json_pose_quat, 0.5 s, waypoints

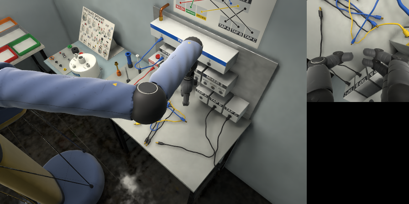R 824 -476 987, -1 1 -100, 71 70 0, 23, tips 0 -23 159, 15 22 160, -15 22 160. Base. Camera 254 -969 1961, 35 49 -80, 76 -64 -6
{"arm": {"position": [0.824, -0.476, 0.987], "rotation": [0.006, -0.387, -0.922, -0.004], "gripper": 0.023, "thumb": [0.000, -0.023, 0.159], "index": [0.015, 0.022, 0.160], "middle": [-0.015, 0.022, 0.160]}, "base": [0.000, 0.000, 0.000]}

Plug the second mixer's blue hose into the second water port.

{"arm": {"position": [0.806, -0.493, 0.934], "rotation": [0.045, -0.526, -0.848, -0.033]}}
